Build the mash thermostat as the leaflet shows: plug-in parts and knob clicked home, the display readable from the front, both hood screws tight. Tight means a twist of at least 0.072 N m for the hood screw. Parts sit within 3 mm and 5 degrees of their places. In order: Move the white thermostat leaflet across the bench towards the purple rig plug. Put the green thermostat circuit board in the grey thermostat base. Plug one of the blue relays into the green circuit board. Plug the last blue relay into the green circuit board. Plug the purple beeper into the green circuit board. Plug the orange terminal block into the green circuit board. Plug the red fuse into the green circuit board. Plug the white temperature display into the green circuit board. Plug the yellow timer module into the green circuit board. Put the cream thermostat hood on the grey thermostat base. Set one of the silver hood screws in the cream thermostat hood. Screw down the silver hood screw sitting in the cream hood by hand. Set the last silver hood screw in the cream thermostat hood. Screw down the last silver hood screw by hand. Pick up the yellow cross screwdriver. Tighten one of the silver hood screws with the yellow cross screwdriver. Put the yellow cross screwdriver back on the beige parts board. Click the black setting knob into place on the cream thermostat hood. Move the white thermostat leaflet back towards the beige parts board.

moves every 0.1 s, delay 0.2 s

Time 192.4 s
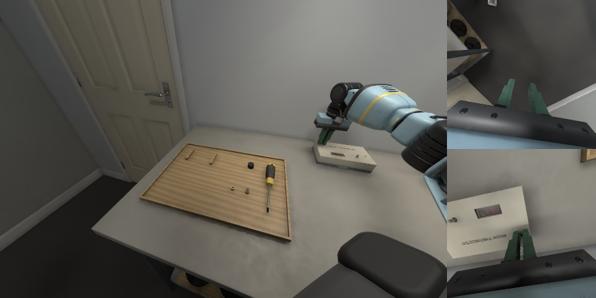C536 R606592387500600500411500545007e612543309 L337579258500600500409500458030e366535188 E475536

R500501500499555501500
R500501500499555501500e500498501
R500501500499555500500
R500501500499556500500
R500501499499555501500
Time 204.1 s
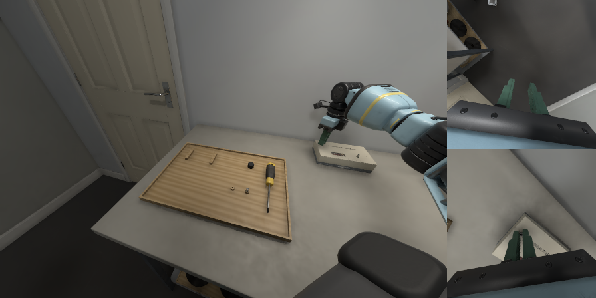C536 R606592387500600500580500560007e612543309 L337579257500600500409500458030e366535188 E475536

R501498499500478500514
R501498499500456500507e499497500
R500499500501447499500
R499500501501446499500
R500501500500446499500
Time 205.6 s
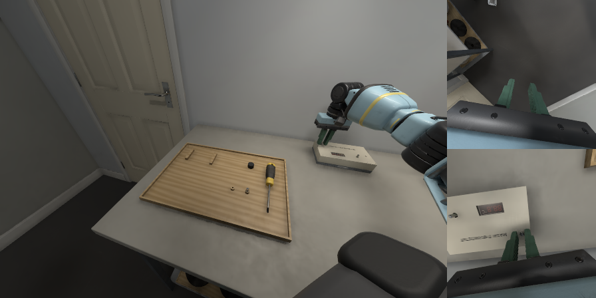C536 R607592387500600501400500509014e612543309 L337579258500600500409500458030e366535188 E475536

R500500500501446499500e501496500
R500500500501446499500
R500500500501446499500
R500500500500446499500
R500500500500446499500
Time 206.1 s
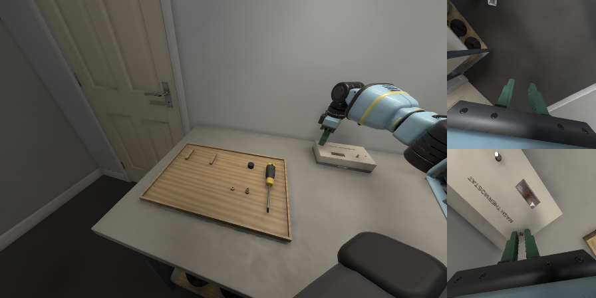C536 R607591387500600501439500421014e612542309 L337579258500600500409500458030e366535188 E475536

R500500500501446500500
R500500500501450500500
R500500500501468500500
R500500500500492500486
R500500500500520500500e501497500
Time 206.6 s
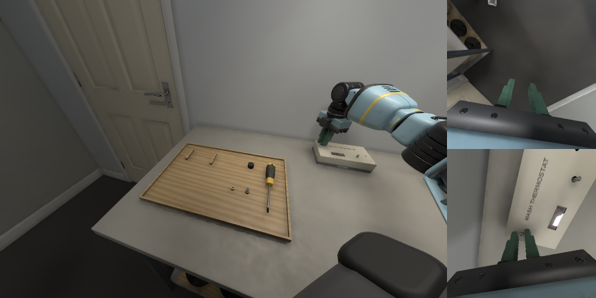C536 R606591387500600500528500404014e612543309 L337579258500600500409500458030e366535188 E475536

R500500500499542500500
R500500500499553500500
R500500500499555500500
R500500500500554501500e502499499
R501500500500554501500
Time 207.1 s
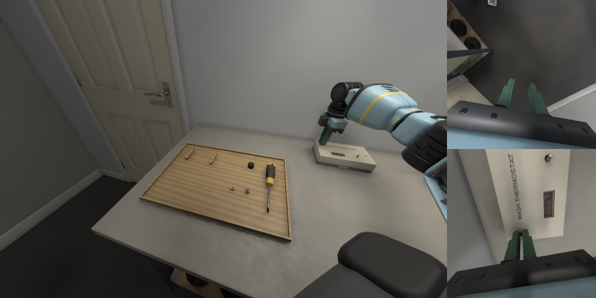C536 R606591387500600500471500404007e611543309 L337579258500600500409500458030e366535188 E475536

R501500500499554501500
R501500500499554500500
R500502499498554501500
R499500500499554501500e500497500
R500500500499554501500
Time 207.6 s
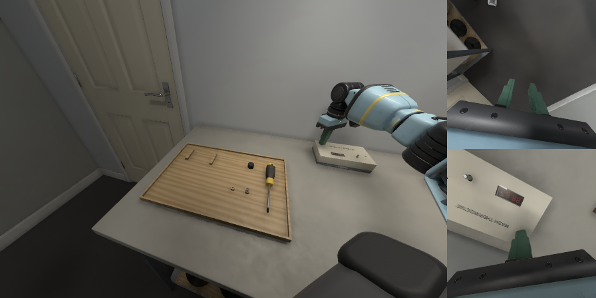C536 R607592387500600501402500482000e612543309 L337579258500600500409500458030e366535188 E475536

R500500500499554501500
R500501500499554501500
R499500500499554500500
R500500500499554500500
R500500500499554501500e500498500
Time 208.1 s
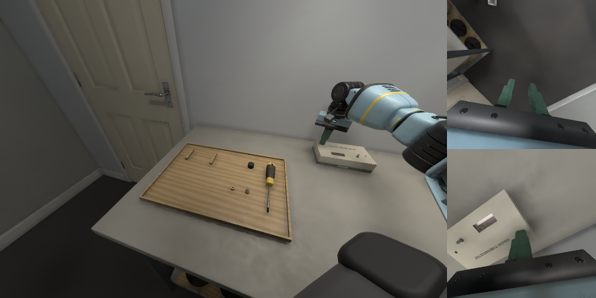C536 R607591386500600500432500573000e612543309 L337579258500600500409500458030e366535188 E475536

R500500500500554501500
R500500500500554500500
R500501500499554500500
R500501500499554501500
R500500500499554501500e500498500
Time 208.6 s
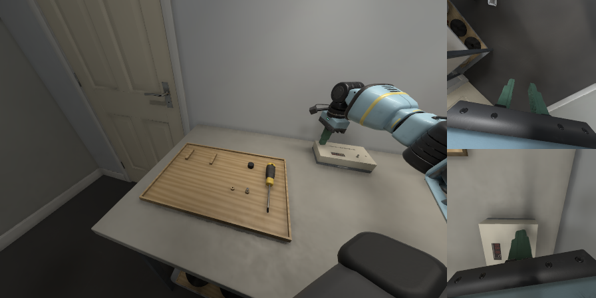C536 R607591387500600501514499599000e612543309 L337579258500600500409500458030e366535188 E475536

R500500500499550501500
R500500500500532500500
R500501500
R500500500500502500500
hold
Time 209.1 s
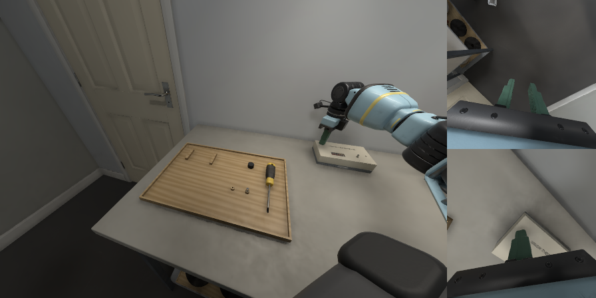C536 R607591387500600501580500560000e612543309 L337579258500600500409500458030e366535188 E475536

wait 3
R500501500
hold
hold
R500502500500478500514
R500502500501455500500
R500502501501446499500
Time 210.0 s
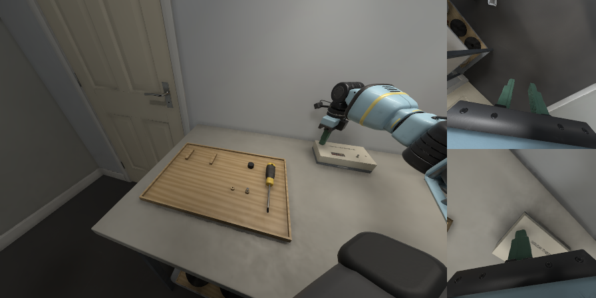C536 R606591387500600500572500569000e612543309 L337579258500600500409500458030e366535188 E475536

R501502501501446499500e500499500
R500501501501446500500
R500499500501446500500
R500500500501446499500
R500500500501446499500e501497499
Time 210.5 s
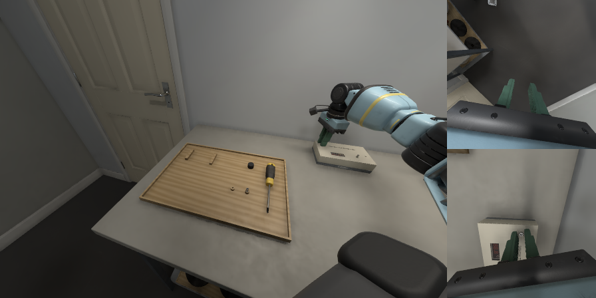C536 R607592387499600501481499598014e612544309 L337579258500600500409500458030e366535188 E475536

R500500500500447499500
R500499500500447499500
R499500500501446500500
R500500500501445500500
R501500500501446499500
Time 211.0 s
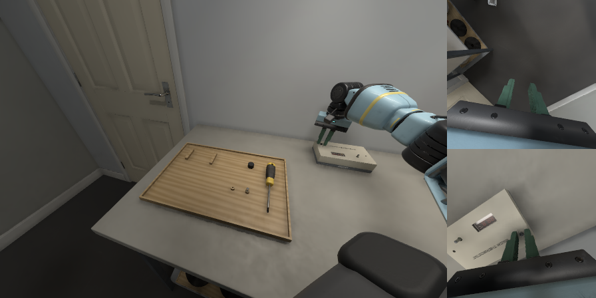C536 R606592387500600500407499537014e612543309 L337579257500600500409500458030e366535188 E475536

R500500500501446499500e500498501
R500500500500446500500
R500500500500447500500
R500501500501447499500
R500500500501446499500e501498499
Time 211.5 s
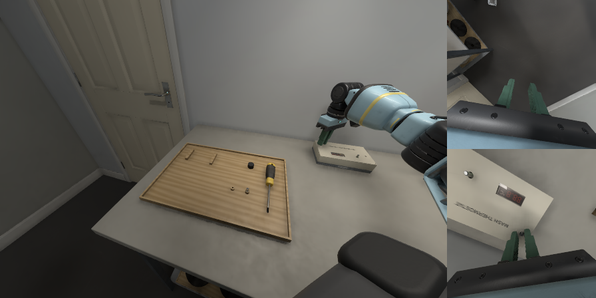C536 R606592387499600500418499442014e611543309 L337579258500600500409500458030e366535188 E475536

R500500500501446500500
R500500500501447500500
R500500500501446499500
R500500500501450499500
R500500500501468500500
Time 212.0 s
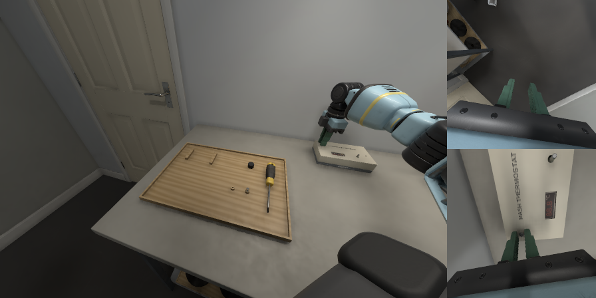C536 R606592387500600500504500400014e612543309 L337579257500600500409500458030e366535188 E475536

R500500500500491500486
R500500500500520500500e501496499
R500500500499543500500
R500500500499552501500
R500500500499554501500
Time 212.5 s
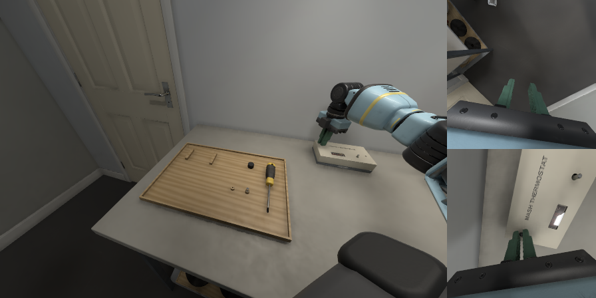C536 R606592387500600500501500400007e612543309 L337579258500600500409500458030e366535188 E475536

R500500500499554500500
R500500500499554500500
R500500500499554501500e500498501
R500500500499554501500
R500500500499554500500
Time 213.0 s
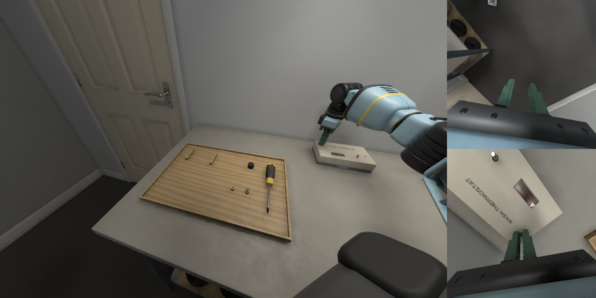C536 R606592387500600500423500436007e612543309 L337579258500600500409500458030e366535188 E475536

R500500500499555500500
R500500500500554500500
R501500500500554501500e502499499
R501500500499554501500
R501500500499554501500
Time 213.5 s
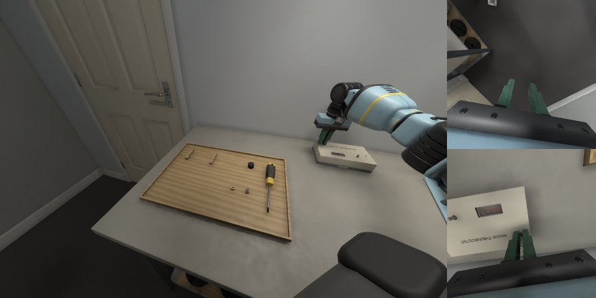C536 R606592387500600501408500540007e612543309 L337579258500600500409500458030e366535188 E475536

R501500500499554500500
R501500500499554500500e500498500
R501500500499554500500
R501500500499554500500
R501500500499554500500
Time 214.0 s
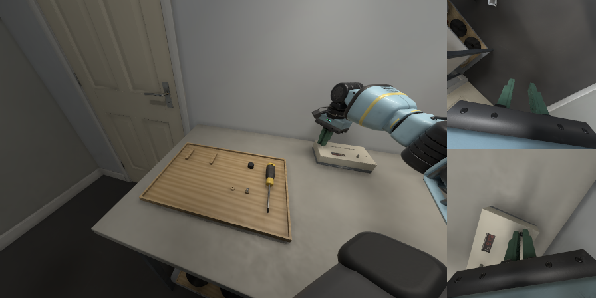C536 R606592387499600500484500599007e612543309 L337579258500600500409500458030e366535188 E475536

R501500500499555500500
R501500500499554500500e500499499
R501500500499550500500
R501500500500532500500
R501500500500512500500
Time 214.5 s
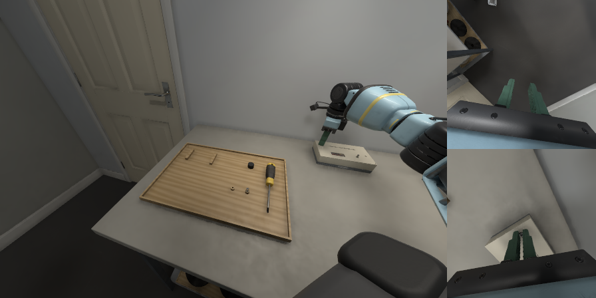C536 R606592387500600500573500568007e611543309 L337579258500600500409500458030e366535188 E475536

hold
hold
R501500500500477499514
R501500500501455499507
R500500500501446500500e501497499
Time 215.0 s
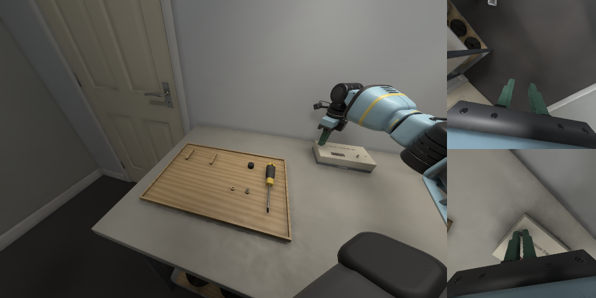C536 R606592387499600500578500562007e612544309 L337579258500600500409500458030e366535188 E475536

R500500500501445500500
R500499500501446499500
R500500500501446499500
R499500500500446500500
R499500500500447500500
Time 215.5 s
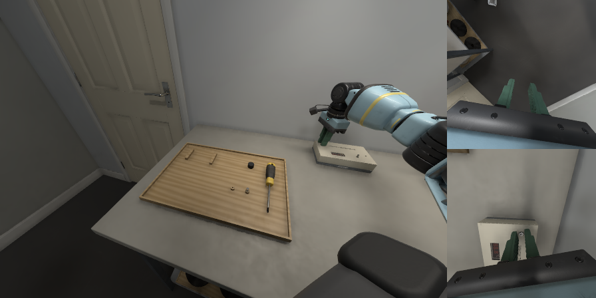C536 R607592387500600501491499600014e612543309 L337579258500600500409500458030e366535188 E475536

R499500500501446499500e501497499
R501500500501446499500
R501500500501446500500
R500501500501446500500
R500500499501446499500
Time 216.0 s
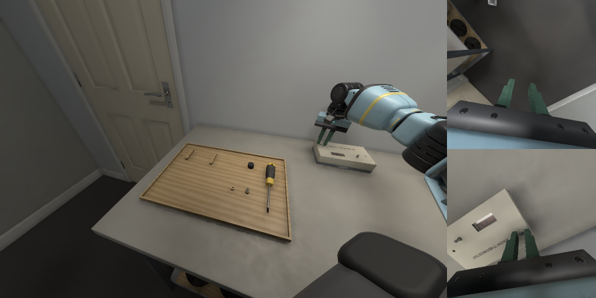C536 R606592387500600500407499538014e612543309 L337579258500600500409500458030e366535188 E475536

R500499500501446499500e500497501
R500500500500446499500
R499500500500446499500
R499500500501446500500
R500500500501446500500
